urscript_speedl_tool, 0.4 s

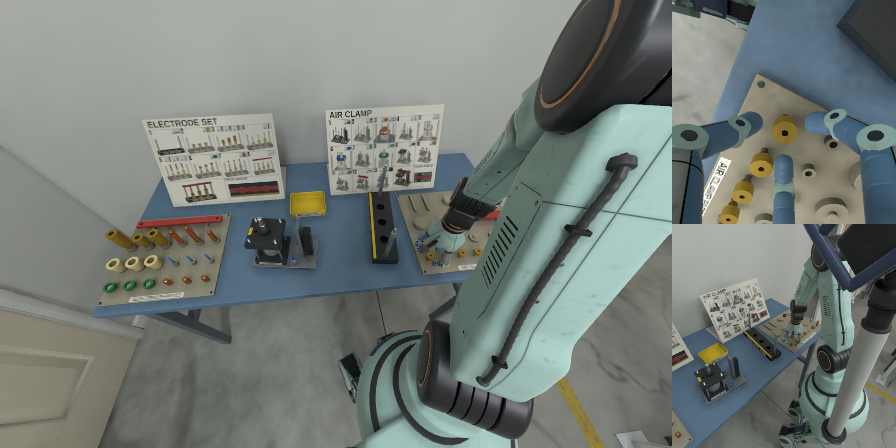R 294 607 325, 0 100 0, -8 0 100, 42, tips 0 -29 147, 25 14 146, -25 14 146. Base. Head -24 54. Camera 1520, 0 81 58, 100 0 0

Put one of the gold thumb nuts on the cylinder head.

speedl(in_tool([0.000, -0.002, 0.031, 0.00, 0.00, 0.00]), a=5)
rq_move(179)
set_thumb([0.000, 0.000, 0.000])
set_index([0.000, 0.000, 0.000])
set_middle([0.000, 0.000, 0.000])
set_base([0.000, 0.000, 0.000])
set_head([0.00, 0.00])
